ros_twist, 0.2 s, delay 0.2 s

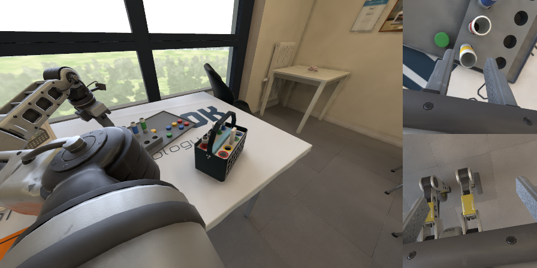R 351 -198 1047, 0 0 -100, 0 -100 0, 110. L 14 662 892, 23 14 -96, 52 -85 0, 38. Base. Head 58 36. Camera 86 74 1190, 43 69 -59, 85 -53 0

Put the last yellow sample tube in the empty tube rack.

right_twist: {linear: {x: 0.000, y: 0.000, z: 0.000}, angular: {x: 0.00, y: 0.00, z: 0.00}}
right_gripper: {position: 0.110}
left_twist: {linear: {x: -0.001, y: 0.001, z: -0.053}, angular: {x: 0.00, y: 0.00, z: 0.00}}
left_gripper: {position: 0.038}
cmd_vel: {linear: {x: 0.000, y: 0.000}, angular: {z: 0.00}}
head: {pan: 0.00, tilt: 0.00}
